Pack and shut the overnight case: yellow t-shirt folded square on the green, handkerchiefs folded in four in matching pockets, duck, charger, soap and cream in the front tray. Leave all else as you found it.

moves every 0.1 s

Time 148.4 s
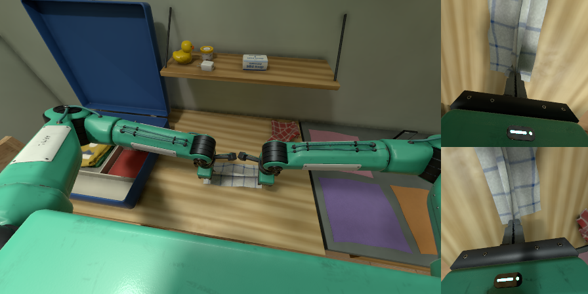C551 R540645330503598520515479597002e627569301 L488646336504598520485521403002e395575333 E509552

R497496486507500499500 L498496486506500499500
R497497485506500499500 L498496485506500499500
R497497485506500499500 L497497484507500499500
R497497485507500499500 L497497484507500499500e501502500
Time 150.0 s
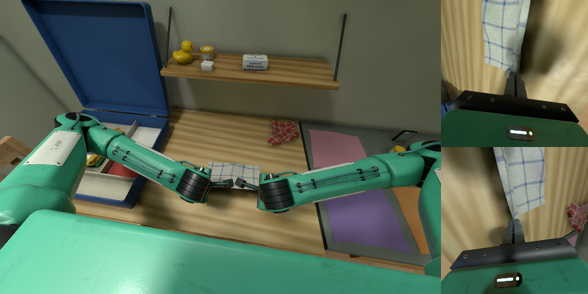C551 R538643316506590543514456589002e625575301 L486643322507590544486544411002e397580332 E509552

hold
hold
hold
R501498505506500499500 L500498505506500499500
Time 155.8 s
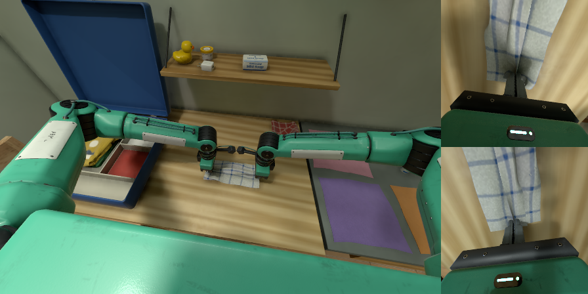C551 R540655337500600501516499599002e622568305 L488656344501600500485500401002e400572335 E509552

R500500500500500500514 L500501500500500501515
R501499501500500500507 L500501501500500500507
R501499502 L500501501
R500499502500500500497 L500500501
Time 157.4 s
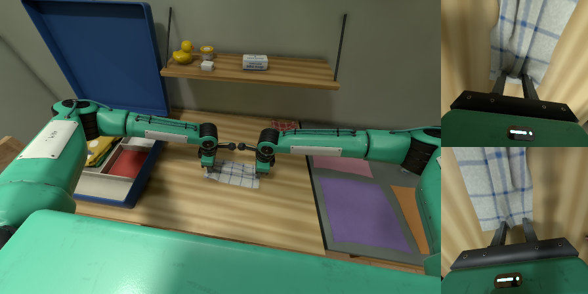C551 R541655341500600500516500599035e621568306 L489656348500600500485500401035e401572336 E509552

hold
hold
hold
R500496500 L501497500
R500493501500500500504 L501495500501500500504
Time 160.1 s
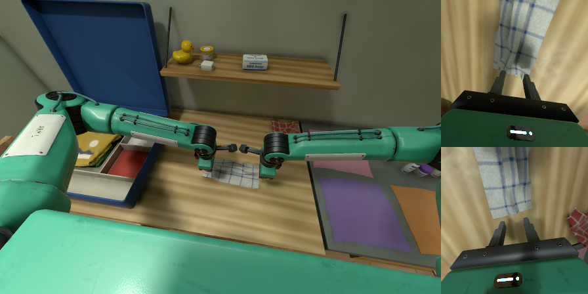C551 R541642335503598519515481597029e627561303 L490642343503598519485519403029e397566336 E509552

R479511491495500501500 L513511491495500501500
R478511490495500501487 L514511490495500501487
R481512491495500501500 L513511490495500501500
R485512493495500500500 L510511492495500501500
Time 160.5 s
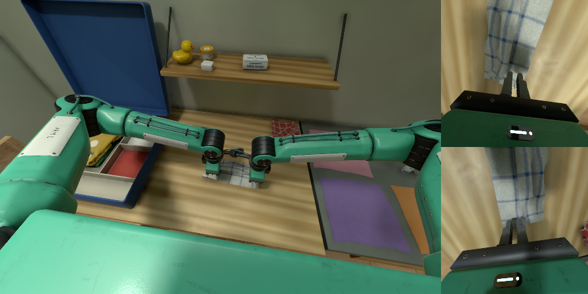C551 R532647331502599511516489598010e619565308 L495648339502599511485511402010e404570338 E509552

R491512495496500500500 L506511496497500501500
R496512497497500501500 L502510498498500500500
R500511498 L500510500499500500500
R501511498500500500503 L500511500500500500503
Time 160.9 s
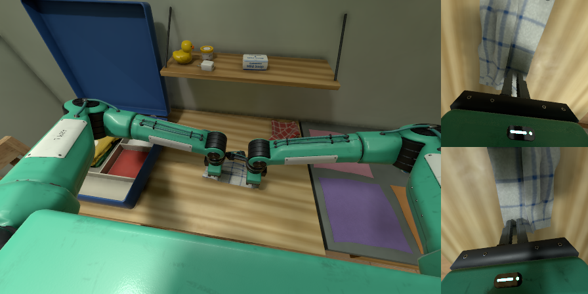C551 R531653330501600507516493598010e617569309 L496652339501600508485508401011e406573338 E509552

R500510499 L500510499500500500500
R500508500e498502501 L499509499500500500495
R500504499
R500501499500500500503 L500501499
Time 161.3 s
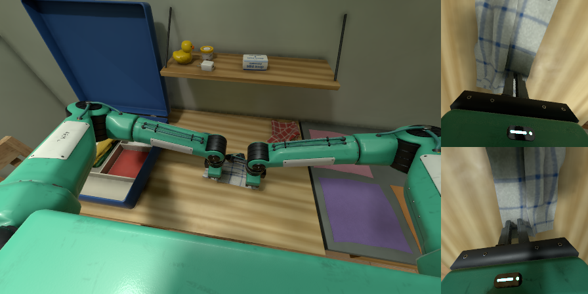C551 R531655330502600508515492598013e616570309 L496656339501600508485508401006e407575337 E509552

R500500499500500500495
hold
hold
hold
R500500501500500500507 L500500501500500500507
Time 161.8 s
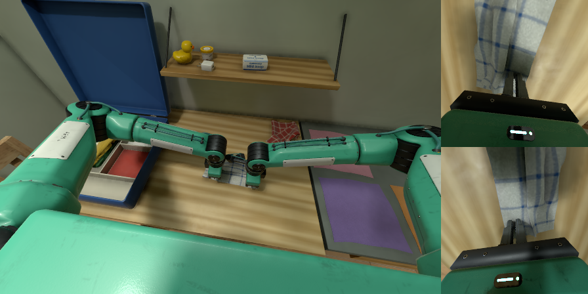C551 R531656330502600507515493599007e616570309 L496655339501600508485508401006e407575337 E509552

R501500503500500500515 L500500502500500500515
R501500504 L501500503
R501500504501500500507 L501501503500500500508
R500501504 L500500505
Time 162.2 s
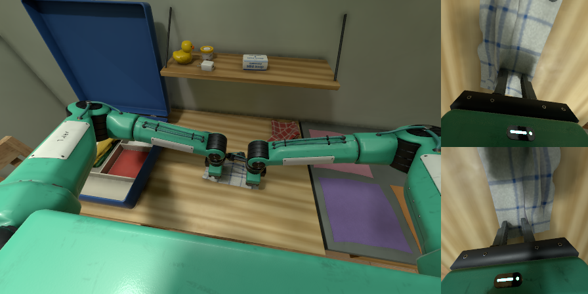C551 R531655332501600507516493599029e616570309 L497655340501600508485508401029e407574338 E509552

R501501504500500500508 L500501505501500500507
R501501505 L500500505
R501501505500500500507 L500500505500500500508e503496502
R501500505 L501500505e503497502
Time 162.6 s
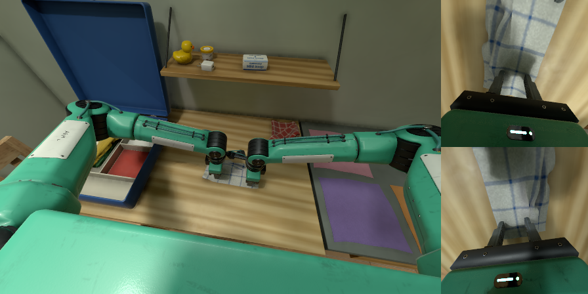C551 R531655334501600507515493599044e616570309 L497655343501600508485508401044e407573338 E509552

R501500505501500500508 L502500505501500500508
R501500505 L502500505
R501500505501500500507 L501500505500500500507
R501500505 L500500505
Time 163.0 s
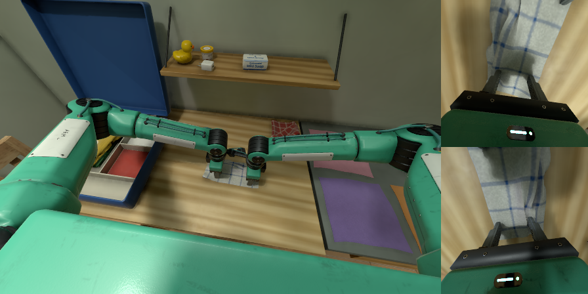C551 R532655336501600507515493599059e616570309 L497655345501600508485508401060e408573338 E509552

R501500504501500500508 L500500504501500500508
R501500504 L500499504
R501500503500500500508 L500500503501500500507
R500500503 L501500503
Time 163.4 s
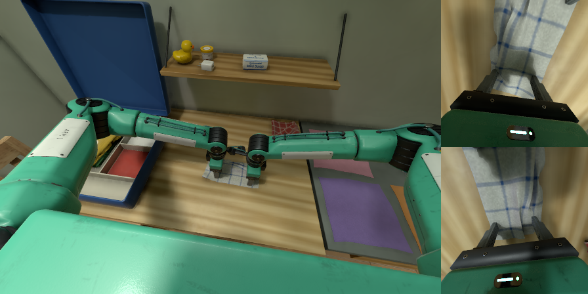C551 R532655338501600507515493599075e616569309 L497655347501600508485508401075e408573338 E509552

R500501502 L501500502
R500500502
hold
hold
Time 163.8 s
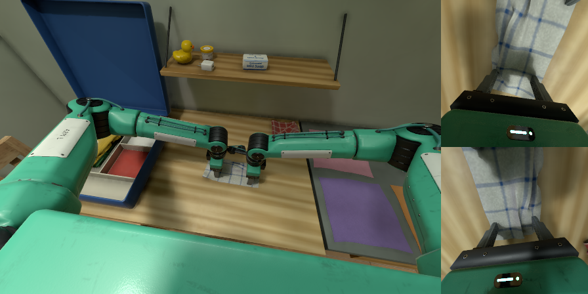C551 R532655339501600507515493599075e615569310 L497655347501600508485508401075e408573339 E509552

hold
R501500498501500500493
R501500496501500500488
R500501495
R499501496
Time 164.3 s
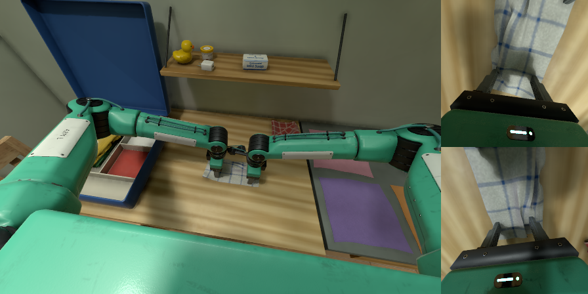C551 R532655338501600507515493599063e616570309 L497655347501600508485508401075e408572339 E509552

R499502497498500500500
R499503498496500500500
R499503499495500501500
R500503499496500501505
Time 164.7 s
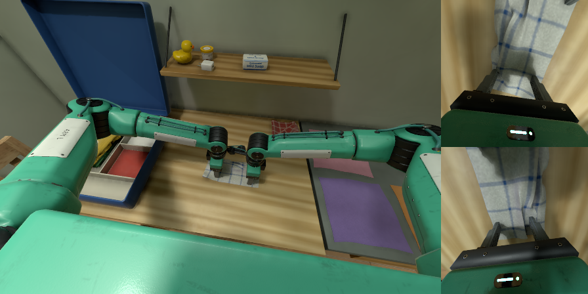C551 R532655338501600503515497599063e615570310 L497655347501600508485508401075e408573339 E509552

R500503500
R500502500499500500506
R501502501
R501503503500500500505
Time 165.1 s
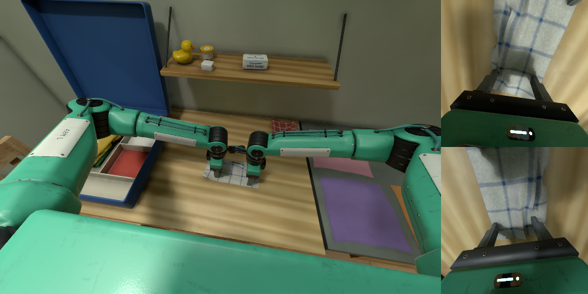C551 R532655338500600500515500599073e615570310 L497655347501600508485508401075e408573339 E509552

R501503503
R501502503500500500506
R501502503
R501502503500500500505
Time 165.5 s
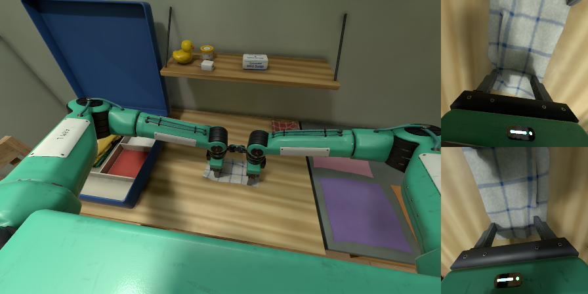C551 R532655339500600500515500599083e615570310 L497655347501600508485508401075e408573339 E509552

R501502503
R501502502e497498502
hold
hold
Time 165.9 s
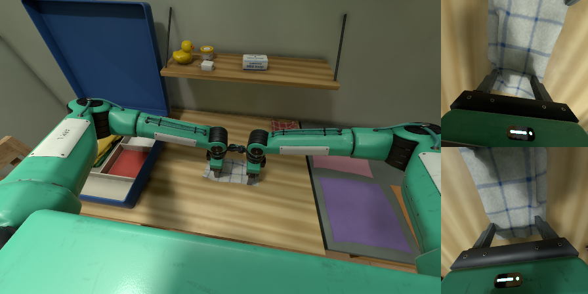C551 R532656341500600500515500599088e614570310 L497655347501600508485508402075e408573339 E509552

hold
R501498500 L500496500500500500500
R501494500501500500500 L500493501
R500490499502500500500 L500490501
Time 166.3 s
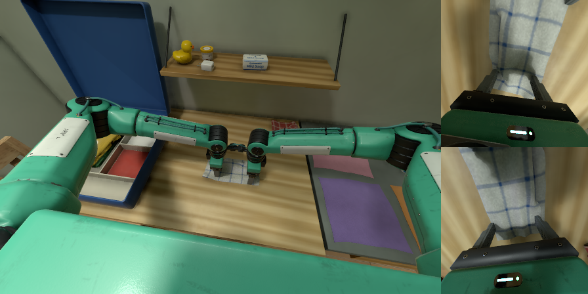C551 R533654340500600501515499599088e615569310 L497653347501600508485508401075e408572338 E509552

R500487498 L501488501500500500500
R500486499502500499500 L500488500500499500500
R502486500503500499491 L500489500501497500496
R509484498503500499500 L501487498502495499500
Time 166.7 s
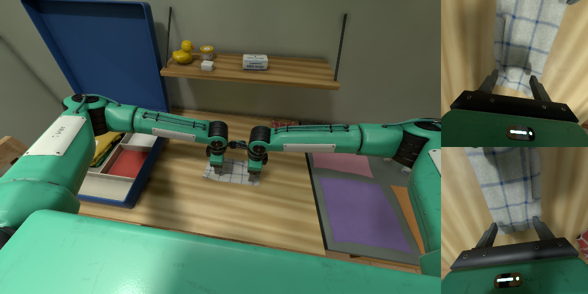C551 R533649340501600505515495599079e616566310 L498648348501600509488509401071e408570339 E509552

R518482496504500500494 L502484497502493498500
R526480493504500500500 L503483496503492498500
R531479492504500499493 L504483495503492499489
R534480492504500499500e530483477 L504483494503492499500
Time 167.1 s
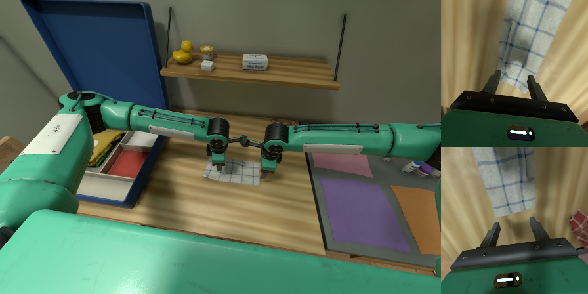C551 R545640338502599511515489598066e626561303 L499641346502599513499513401060e407568339 E509552

R534481494504500499494 L504484495503492499500
R530483494504500499500 L503486495503492498500
R523487494504500499500 L502489496503493498500
R513492496 L501493498502495499500
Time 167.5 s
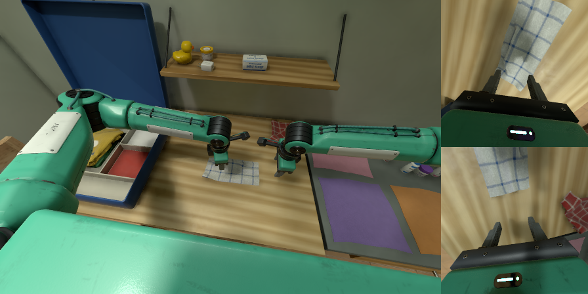C551 R557634336503599517515483597060e637555293 L500636345503598517511517402060e407566339 E509552

L500497499
R499499499
hold
hold
hold
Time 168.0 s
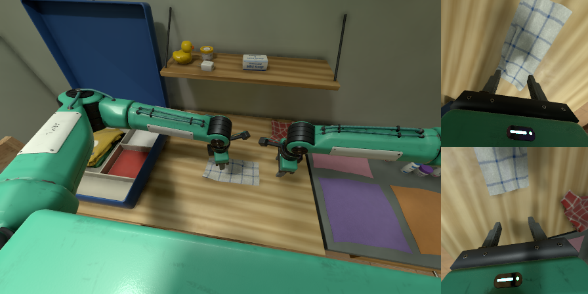C551 R557634336503599517515483597060e638555292 L500636345503598518512517402060e407566339 E509552

L502501499499493500500e505500502
L505503500498486499500
L507503500498483498500
L506502500498483498500
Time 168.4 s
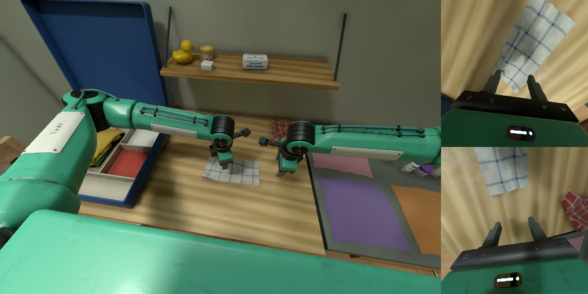C551 R557633336503599517515483597060e638555292 L502637345501599516528515405060e410567340 E509552

L506503500498483499500
L507503500498483499500
L508503499498483498500
L507504499498483498500
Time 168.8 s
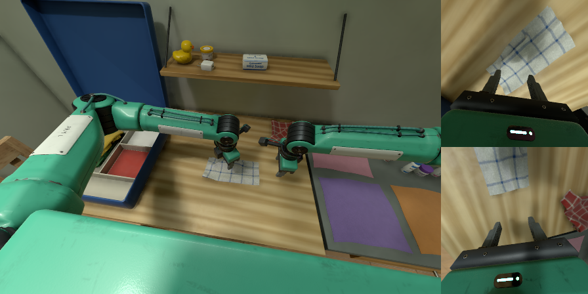C551 R557633336503599517515483597060e638555292 L505638345500599512552511415060e413571340 E509552

L507504499498483498500
L507503500498483498500e509504501
L506504500497483498500e508506500
L506504500497483498500e507509499
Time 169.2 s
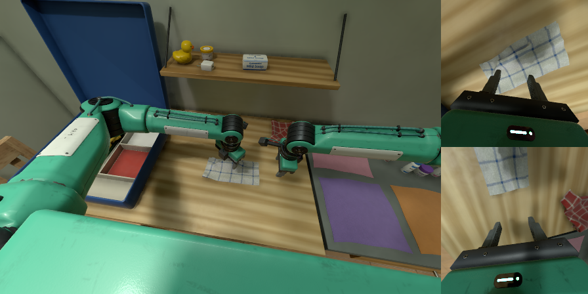C551 R557634336503599517515483597060e638555292 L508640346499600509572506431060e416574340 E509552

L505504500498483499500e506509499
L505504500498483499500e506508499
L504505499498483498500
L503505499498483498500
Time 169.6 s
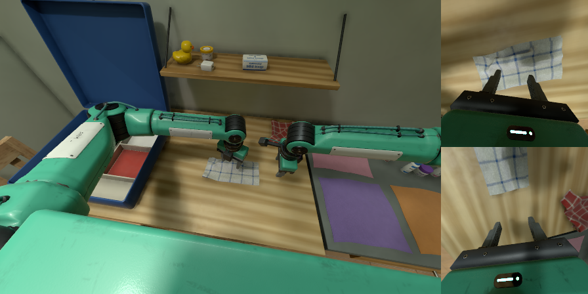C551 R557634336503599517515483597060e638555292 L511643346500600505588503452060e419578340 E509552

L503506499498482499500
L502507499498483500500
L502507499498483500500
L502507499498484500500
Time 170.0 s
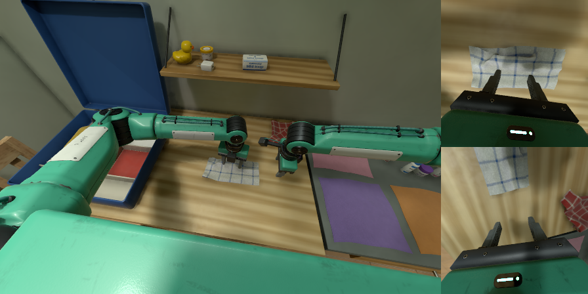C551 R557634336503599517515483597060e638555292 L512646346499600501597501476060e420582339 E509552

L501505499499490500500
hold
hold
hold
hold
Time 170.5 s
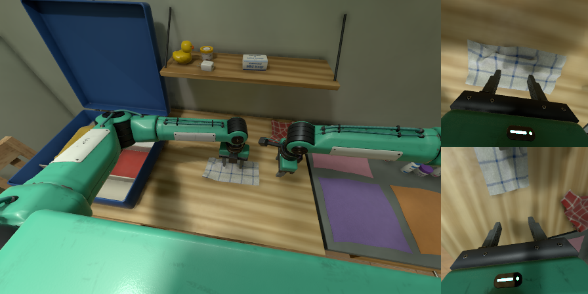C551 R557634336503599517515483597060e638555292 L513647346499600500599501485060e421584338 E509552

L499503499
L499508499
L499511498500500499500
L499511498
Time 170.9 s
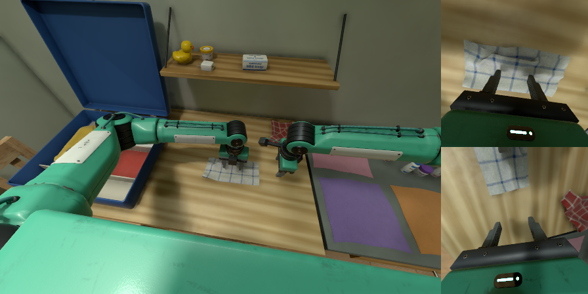C551 R557634336503599517515483597060e638555292 L512651345500600500599500485060e420586338 E509552

L498511498
L499510498e501502500
L499509498
L499507498
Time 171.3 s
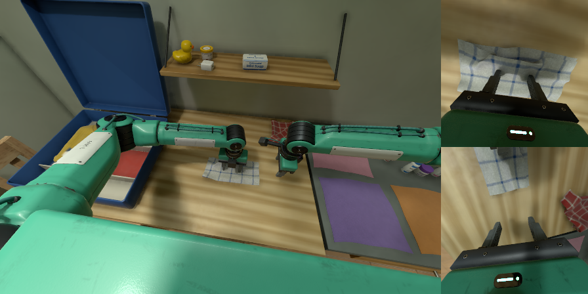C551 R557633336503599517515483597060e638555292 L512655345500600500599500485060e420587337 E509552

L499504498
hold
hold
L499502499499500500494
hold
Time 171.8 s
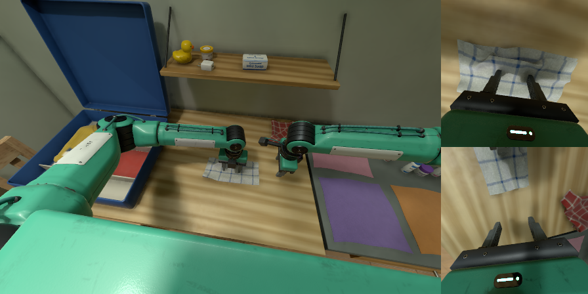C551 R557633336503599517515483597060e638555292 L512655345500600500599500485054e420587337 E509552

hold
hold
L499502498500500500495
hold
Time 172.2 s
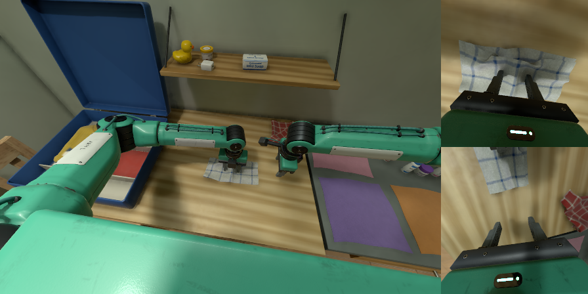C551 R557633336503599517515483597060e638555292 L512655345500600500599500485049e420587337 E509552

hold
hold
L499502499500500500495
hold
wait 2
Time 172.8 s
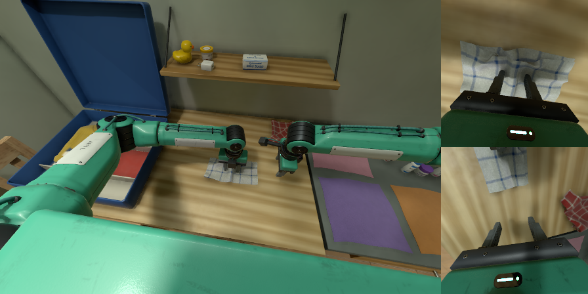C551 R557633336503599517515483597060e638555292 L512655345500600500599500485044e420587337 E509552

L499502499500500500495
hold
hold
hold
L499502499500500500495
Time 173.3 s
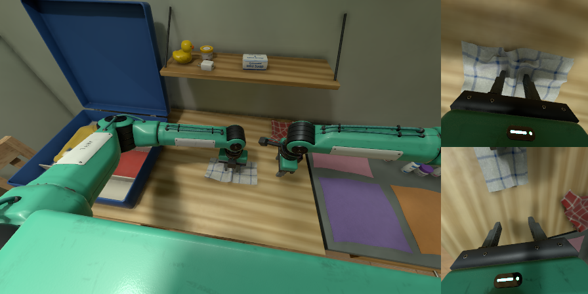C551 R557633336503599517515483597060e638555292 L512655345500600500599500485035e420587337 E509552

hold
hold
hold
L499502499500500500494
hold
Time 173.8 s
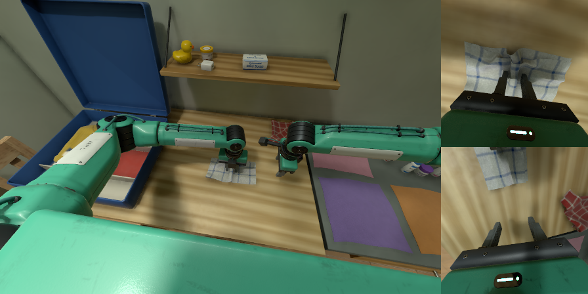C551 R557633336503599517515483597060e638555292 L512655345500600500599500485029e420587337 E509552

hold
hold
L499502499500500500495
hold
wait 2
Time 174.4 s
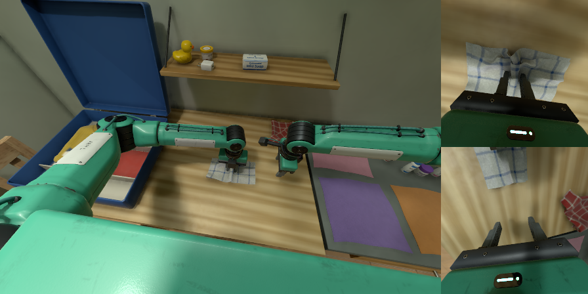C551 R557633336503599517515483597060e638555292 L512655345500600500599500485024e420587337 E509552

L499502498500500500495
hold
hold
hold
L499502499500500500494
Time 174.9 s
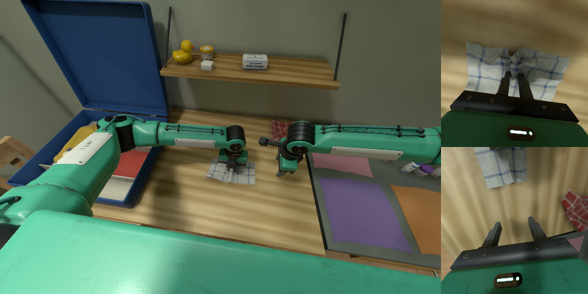C551 R557633336503599517515483597060e638555292 L512655345500600500599500485020e420587337 E509552

hold
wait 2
L499502499499500500496
hold
L499502499500500500500
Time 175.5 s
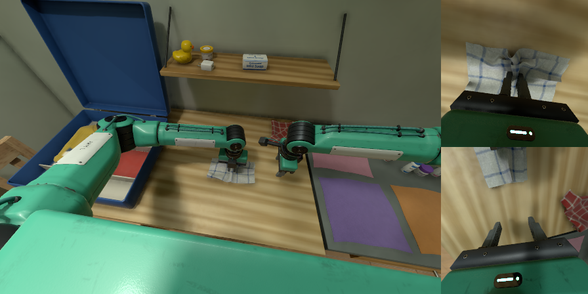C551 R557633336503599517515483597060e638555292 L512655345500600500599500485013e420587337 E509552

hold
L499502499500500500494
hold
hold
hold
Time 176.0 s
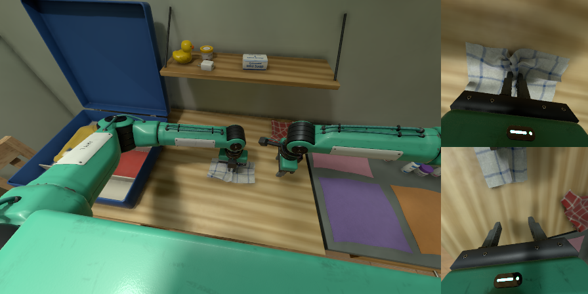C551 R557633336503599517515483597060e638555292 L512655345500600500599500485011e420587337 E509552

L498502499500500500495
hold
L498502499500500500495
L499502499500500500495
